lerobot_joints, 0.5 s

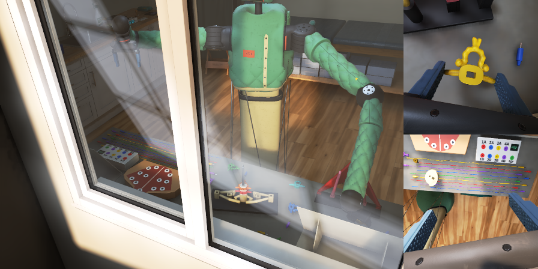R joints -63 79 91 122 101 -116 23, 445 -641 1390, 0 0 -100, 0 -100 0, 110. L joints 75 37 -111 54 87 -87 -19, 850 520 845, -40 32 -86, 63 78 0, 75. Torso joints 861. Base. Camera 2169 186 2097, -82 -22 -53, -22 97 -7
{"right_j1.pos": -63.2, "right_j2.pos": 78.7, "right_j3.pos": 91.0, "right_j4.pos": 122.0, "right_j5.pos": 100.6, "right_j6.pos": -115.6, "right_j7.pos": 23.1, "right_grip.pos": 100, "left_j1.pos": 75.4, "left_j2.pos": 37.5, "left_j3.pos": -111.2, "left_j4.pos": 54.4, "left_j5.pos": 87.3, "left_j6.pos": -87.5, "left_j7.pos": -18.7, "left_grip.pos": 69, "t1.pos": 860.9, "forward.pos": 0.0, "left.pos": 0.0, "turn_left.pos": 0.0}

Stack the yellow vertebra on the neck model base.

{"right_j1.pos": -63.2, "right_j2.pos": 78.7, "right_j3.pos": 91.0, "right_j4.pos": 122.0, "right_j5.pos": 100.6, "right_j6.pos": -115.5, "right_j7.pos": 23.1, "right_grip.pos": 100, "left_j1.pos": 80.3, "left_j2.pos": 39.3, "left_j3.pos": -110.9, "left_j4.pos": 70.8, "left_j5.pos": 88.9, "left_j6.pos": -93.1, "left_j7.pos": -5.5, "left_grip.pos": 60, "t1.pos": 861.0, "forward.pos": 0.0, "left.pos": -0.1, "turn_left.pos": 0.0}
